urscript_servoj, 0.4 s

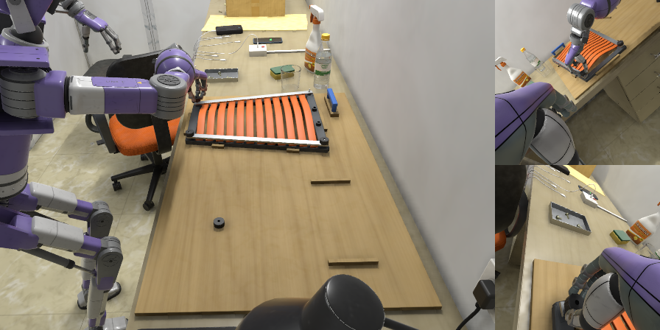R joints 108 11 -87 87 49 -64 50, 562 120 833, 0 0 -100, 84 54 0, 18, tips 15 31 124, 24 63 125, 6 65 125, -10 42 56. L joints 98 127 -62 135 123 -53 -30, 297 362 984, 0 1 -100, -83 56 0, 96, tips 15 12 123, 21 -106 124, 4 -106 125, -13 -107 122. Torso joints 348. Base. Camera 192 -1105 1479, 33 72 -61, 90 -44 -3
servoj([1.8798, 0.1836, -1.5098, 1.5104, 0.8479, -1.1114, 0.8655]) # right
rq_move(208) # right
set_thumb([0.015, 0.031, 0.124]) # right
set_index([0.024, 0.063, 0.125]) # right
set_middle([0.006, 0.065, 0.125]) # right
set_ring([-0.010, 0.042, 0.056]) # right
servoj([1.7128, 2.2243, -1.0806, 2.3546, 2.1553, -0.9221, -0.5282]) # left
rq_move(0) # left
set_thumb([0.015, 0.012, 0.123]) # left
set_index([0.021, -0.106, 0.124]) # left
set_middle([0.004, -0.106, 0.125]) # left
set_ring([-0.013, -0.107, 0.122]) # left
set_torso([0.348])
set_base([0.000, 0.000, 0.0000])

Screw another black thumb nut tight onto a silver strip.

servoj([1.8547, 0.1350, -1.5092, 1.5008, 0.7334, -1.2344, 1.0870]) # right
rq_move(246) # right
set_thumb([0.017, 0.051, 0.118]) # right
set_index([0.022, 0.054, 0.122]) # right
set_middle([0.006, 0.055, 0.122]) # right
set_ring([-0.010, 0.042, 0.057]) # right
servoj([1.7122, 2.2225, -1.0818, 2.3519, 2.1552, -0.9223, -0.5296]) # left
set_base([0.000, 0.000, 0.0002])
